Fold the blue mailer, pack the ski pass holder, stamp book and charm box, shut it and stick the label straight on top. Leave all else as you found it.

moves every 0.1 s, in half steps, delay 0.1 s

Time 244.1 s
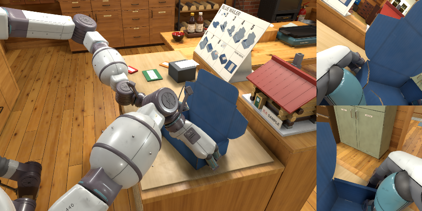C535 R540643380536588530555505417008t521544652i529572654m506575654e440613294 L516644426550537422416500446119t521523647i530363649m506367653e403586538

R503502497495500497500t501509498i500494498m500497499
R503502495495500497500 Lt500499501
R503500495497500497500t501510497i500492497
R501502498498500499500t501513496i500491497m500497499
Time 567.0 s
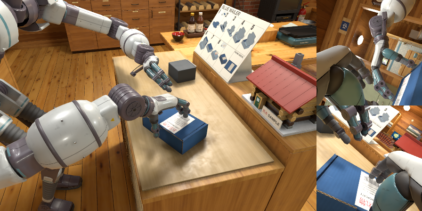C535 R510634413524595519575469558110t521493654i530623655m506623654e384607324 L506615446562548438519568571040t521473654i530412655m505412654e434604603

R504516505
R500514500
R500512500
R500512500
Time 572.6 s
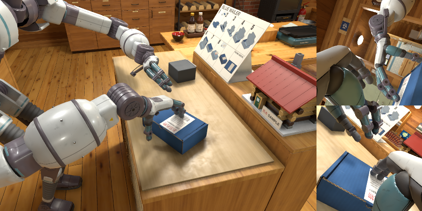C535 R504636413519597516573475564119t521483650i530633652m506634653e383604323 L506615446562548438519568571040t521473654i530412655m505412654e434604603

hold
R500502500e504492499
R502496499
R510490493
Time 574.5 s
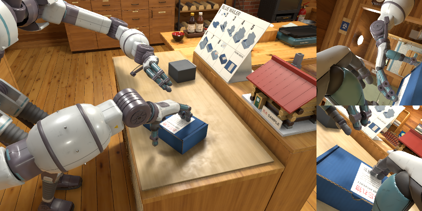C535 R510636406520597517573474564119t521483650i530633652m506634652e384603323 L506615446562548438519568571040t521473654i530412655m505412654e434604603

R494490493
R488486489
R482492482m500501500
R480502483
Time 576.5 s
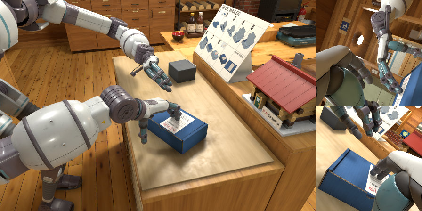C535 R500636409519597516573476564119t521483650i530633652m506633652e378599319 L506615446562548438519568571040t521473654i530412655m505412654e434604603

hold
Rm499499501
R500502500
R500496500
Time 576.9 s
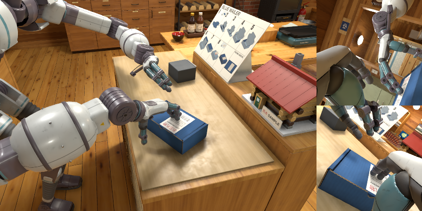C535 R500636408520597516573474564119t521483650i530633652m506634652e377599319 L506615446562548438519568571040t521473654i530412655m505412654e434604603

R494490493m500499501
R488488487m500499501
R480492481
R476502482
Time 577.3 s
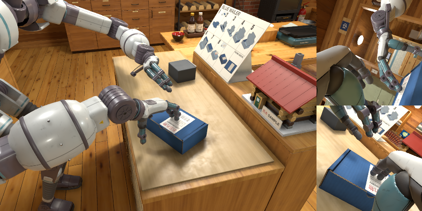C535 R499635407519597516573476564119t521483650i530633652m505633653e377597318 L507615446562548438519568571040t521473654i530412655m505412654e434604603

R483508486m500500499
R494514493
R500514500
R501512502
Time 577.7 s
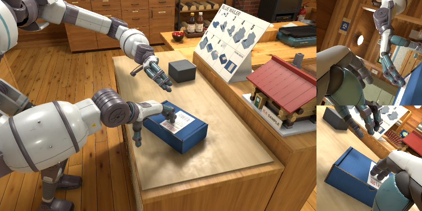C535 R495636404519597516573475564119t521483650i530633652m506633652e373593316 L506615446562548438519568571040t521473654i530412655m505412654e434604603

R500510500
R500508500m501500501
R500502500
R498496501
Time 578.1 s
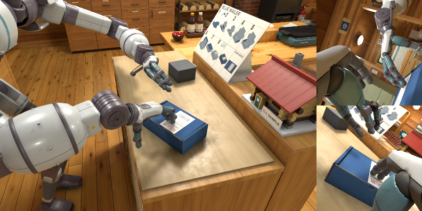C535 R495636404520597516573474564119t521483650i530633652m506634652e372593316 L506615446562548438519568571040t521473654i530412655m505412654e434604603

R493490498m500499501
R487488491
R480494483
R480502481
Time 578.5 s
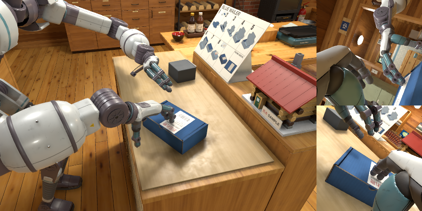C535 R494635404519597516573476564119t521483650i530633652m506634653e371591315 L507615446562548438519568571040t521473654i530412655m505412654e434604603

R488508487
R496512493
R499512498
R499510498
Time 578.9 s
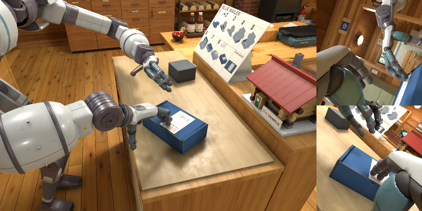C535 R491636401519597516573476564119t521483650i530633652m506633653e368586313 L506615446562548438519568571040t521473654i530412655m505412654e434604603

hold
Rm500499500
R502502499m500498500
R502496499
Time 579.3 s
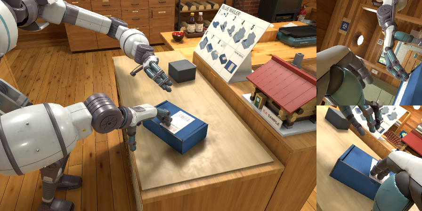C535 R491637401519597516573475564119t521483650i530632652m506635653e368586313 L506615446562548438519568571040t521473654i530412655m505412654e434604603

R510490491m500497500
R520486482
R527492473m500500501
R529500471
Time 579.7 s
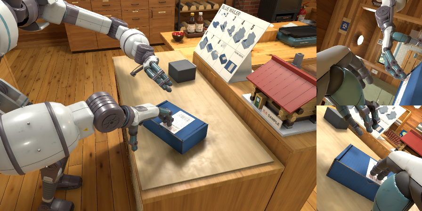C535 R493635399519597516573476564119t521483650i530632652m506632652e369586313 L506615446562548438519568571040t521473654i530412655m505412654e434604603

R522508477m500501500
R509514489
R501514498
R500510500
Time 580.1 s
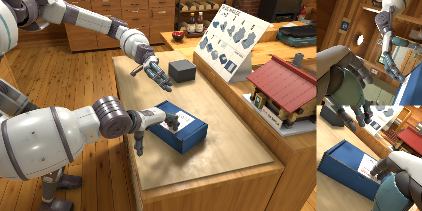C535 R497636394518597516573476564119t521483650i530632652m506633653e370588314 L507615446562548438519568571040t521473654i530412655m505412654e434604603

hold
R500508500m500499501
hold
hold
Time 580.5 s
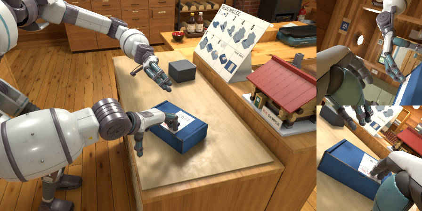C535 R497637394519597516573475564119t521483650i530632652m506634652e370589314 L506615446562548438519568571040t521473654i530412655m505412654e434604603

R500502500
R500494500m499498501
R500482500
R499466498
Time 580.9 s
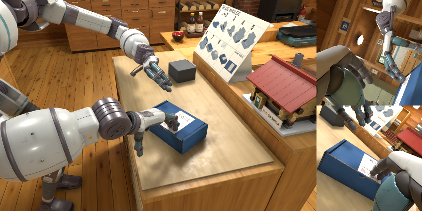C535 R497635394519597516573475564119t521483650i530632652m505633653e370588313 L507615446562548438519568571040t521473654i530412655m505412654e434604603

R500450494499504502500m500501500
R503440489499506502500
R510434484497510503500
R518434482497512505500
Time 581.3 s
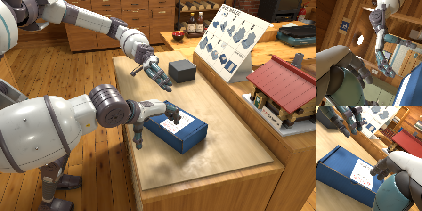C535 R497625392518597515575477562119t521483650i530632652m505633653e370584312 L506615446562548438519568571040t521473654i530412655m505412654e434604603

R525434478497512505500
R527438473497510505500e523490501
R531442470497510503500
R530446468497512503500
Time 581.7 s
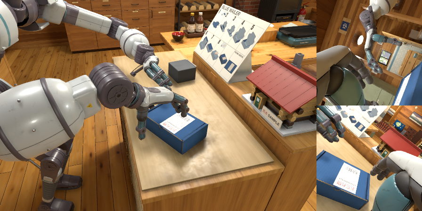C535 R502612387516598511581481556119t521483650i530632652m505634653e375582313 L507615446562548438519568571040t521473654i530412655m505412654e434604603

R524460476499510502500
R518474482498506501500
R510488491
hold
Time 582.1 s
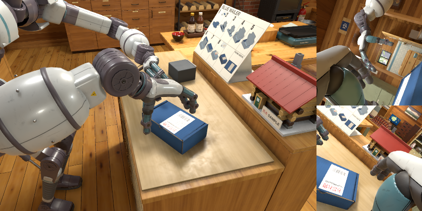C535 R507604382515598509584483551119t521483650i530632652m505634653e379582314 L507615446562548438519568571040t521473654i530412655m505412654e434604603

hold
hold
L495492506t500502499i500497500m500497500
L491484511t500506499i500494500m500494500
L484476517t500509500i500491500m500491500
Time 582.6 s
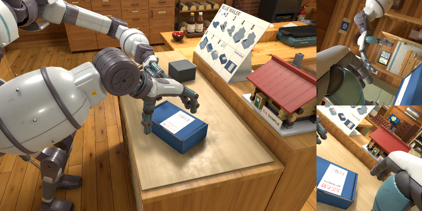C535 R507604382515598509584483551119t521483650i530632652m505634653e380582314 L506613447562548438519568571045t521474653i530409655m505409655e433603604

L482472522t500511500i500489500m500489500
L478468523t500511500i500489500m500489500
L478468523t500512500i500489500m500489500
L478466523t500512500i500489500m500489500
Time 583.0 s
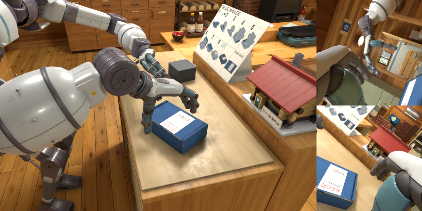C535 R507604382515598509584482551119t521483650i530632652m505634653e380582314 L502608451562548438519568571068t521486653i530398655m505398655e432599608

L480466523t500512500i500489500m500489500
L478468525t500511500i500489500m500489500
L476468526t500511500i500489500m500489500
L476466526t500509500i500492500m500491500
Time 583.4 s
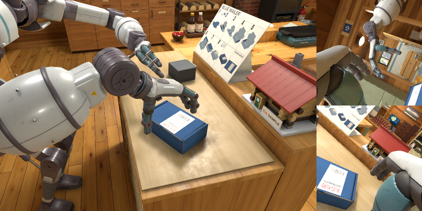C535 R507604382515598509584482551119t521483650i530632652m505634653e379582314 L497601457562548438518568571097t521500653i530383655m505384655e429593614

L478468523
L477470521
L479474521
L482478516
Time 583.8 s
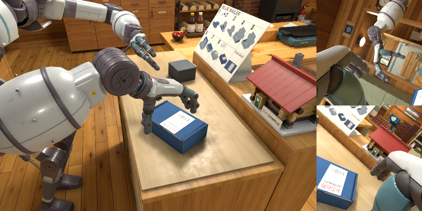C535 R507604382515598509584482551119t521483650i530632652m505634653e379582314 L492594461562548438519568571110t521508653i530377655m505377655e426587620

L487484512
L493492504
L498498501
L500500500
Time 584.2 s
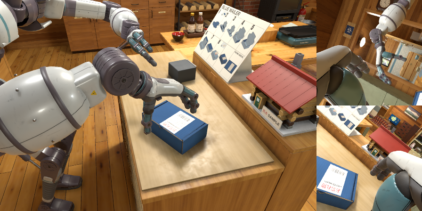C535 R507604382515598509584482551119t521483650i530632652m505634653e379582314 L490592463562548438519568571111t521508653i530377655m505377655e424584623

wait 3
L500500500
L500498500
hold
hold
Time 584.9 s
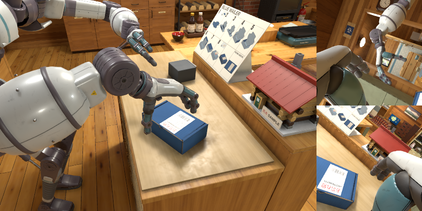C535 R507604382515598509584483551119t521483650i530632652m505634653e380582314 L490591464562548438519568571111t521508653i530377655m505377655e424584623

hold
hold
hold
hold
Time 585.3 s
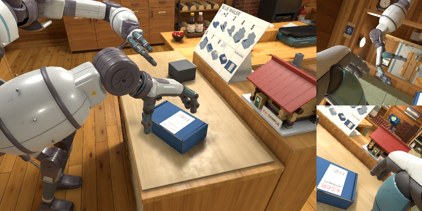C535 R507604382515598509584483551119t521483650i530632652m505634653e380582314 L490591464562548438519568571111t521508653i530377655m505377655e424584623

hold
hold
hold
hold
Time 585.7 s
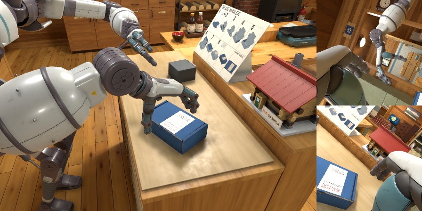C535 R507604382515598509584483551119t521483650i530632652m505634653e380582314 L490591464562548438519568571111t521508653i530377655m505377655e424584623

done
